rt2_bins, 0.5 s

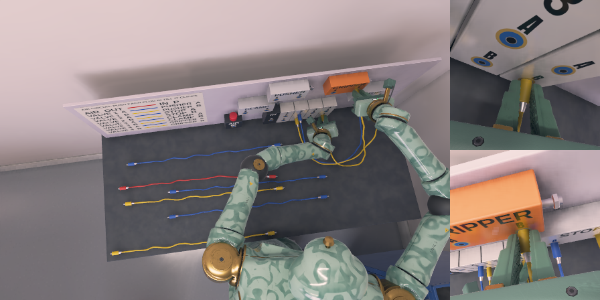R 716 -98 311, 67 25 -70, 34 -94 -1, 13. L 700 -55 62, 78 -10 -61, 28 -82 50, 13. Base. Camera 201 251 1305, 22 5 -97, 21 -98 0

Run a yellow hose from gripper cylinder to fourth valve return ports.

0 128 128 128 128 129 129 193 128 128 128 128 128 128 193 128 128 128
